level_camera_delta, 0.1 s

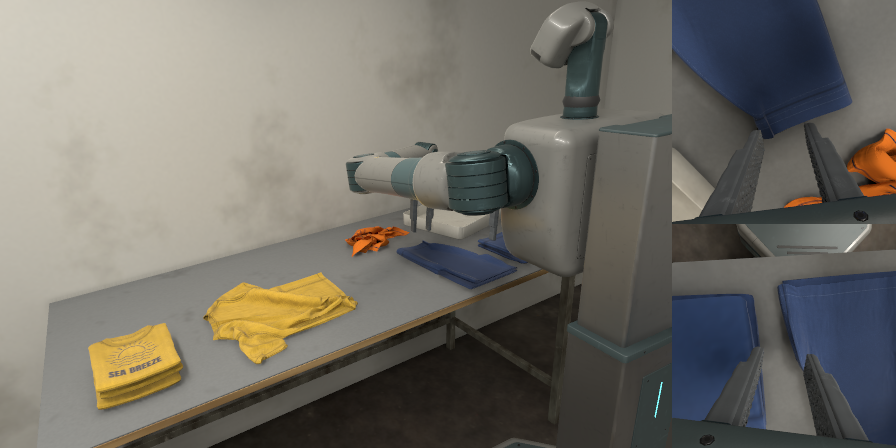R 478 579 1370, -10 99 -10, -96 -13 -27, 44. L 250 584 1507, -6 100 1, -96 -6 -26, 44. Base. Camera 665, -3 34 94, 100 8 0

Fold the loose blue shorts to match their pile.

R481496529497515499502 L481498490502516497500 B500500500
